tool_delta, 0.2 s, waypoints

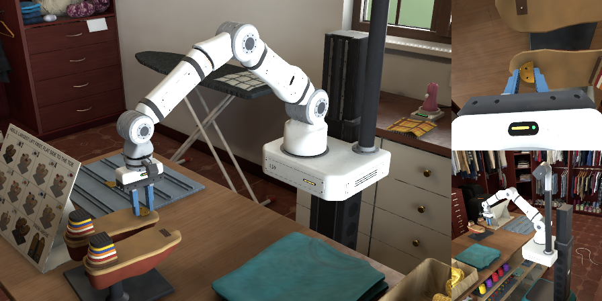R -225 656 1124, -1 100 0, -80 0 -59, 28. Base. Camera 806, -1 41 91, 100 2 0

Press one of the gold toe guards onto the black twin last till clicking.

R499500507501500500472
